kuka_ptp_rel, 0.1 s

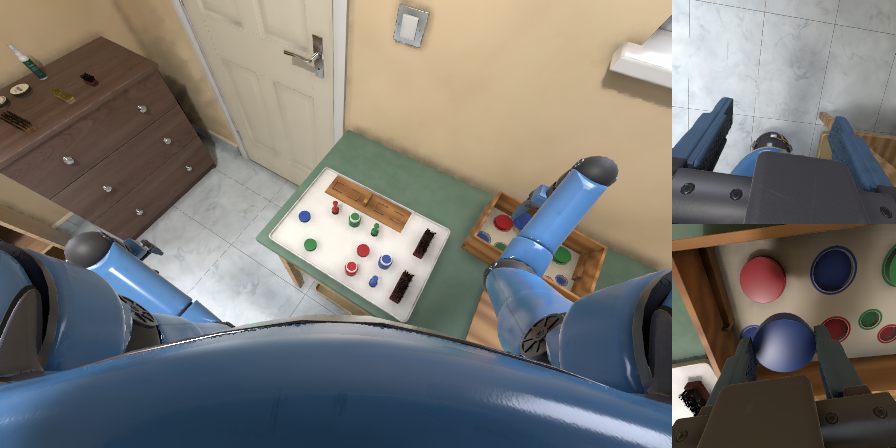R joints 41 30 80 1 -110 -9, 477 -560 132, 0 1 -100, -53 -85 -1, 57. L joints 56 1 117 0 -101 1, 304 554 118, 16 25 -96, 84 -54 0, 94. Torso joints 671. Base. Camera 94 2 817, 46 1 -89, 3 -100 0

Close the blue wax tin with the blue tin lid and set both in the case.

R: PTP_REL {A1 1.79, A2 2.14, A3 -3.75, A4 -0.04, A5 1.60, A6 -1.55}
R: GRIP(46.9)
